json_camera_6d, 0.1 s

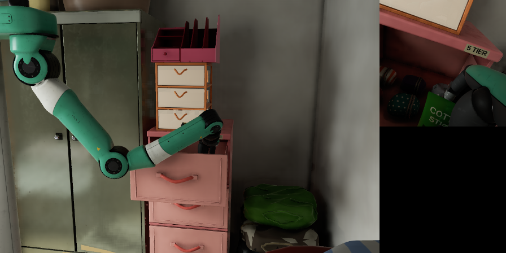R 55 164 1294, -19 93 32, 35 -23 91, 22, tips 22 36 152, 29 79 154, 6 79 154. Camera 1404, 0 -98 -18
{"arm": {"position": [0.055, 0.164, 1.294], "rotation": [-0.915, -0.285, 0.284, 0.354, -0.234, 0.905], "gripper": 0.022, "thumb": [0.022, 0.036, 0.152], "index": [0.029, 0.079, 0.154], "middle": [0.006, 0.079, 0.154]}}

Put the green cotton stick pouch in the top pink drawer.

{"arm": {"position": [0.055, 0.165, 1.294], "rotation": [-0.915, -0.285, 0.285, 0.355, -0.233, 0.905], "gripper": 0.008, "thumb": [0.021, 0.036, 0.152], "index": [0.029, 0.078, 0.154], "middle": [0.006, 0.078, 0.154]}}
